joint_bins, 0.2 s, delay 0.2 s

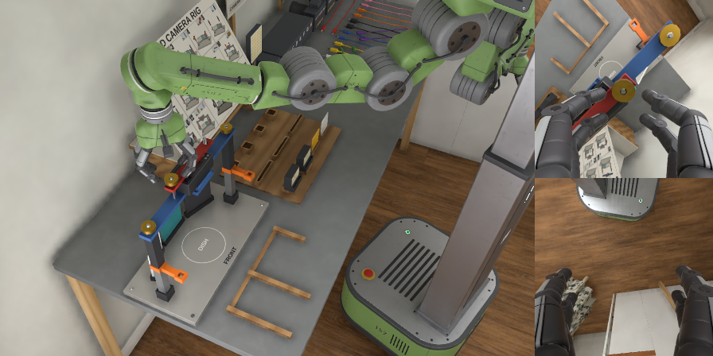R joints 89 -46 30 121 131 133 33, 84 -367 70, 0 0 -100, 98 17 0, 126, tips 18 -74 147, 18 74 147, -18 74 147, -18 -74 147. L joints 61 51 40 22 119 149 -61, 372 715 329, 0 0 -100, 49 87 0, 44, tips 18 30 147, 18 -30 147, -18 -29 147, -18 30 147. Torso joints 727. Base. Camera -298 1138 1133, 46 -50 -73, -73 -68 0

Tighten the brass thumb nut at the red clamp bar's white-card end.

128 125 132 120 136 117 136 255 128 128 128 128 128 128 128 128 128 128 128 128 130 142 93 150 126 129 213 90 128 128 128 128 128 128 128 128 128 128 128 128 134 128 128 128
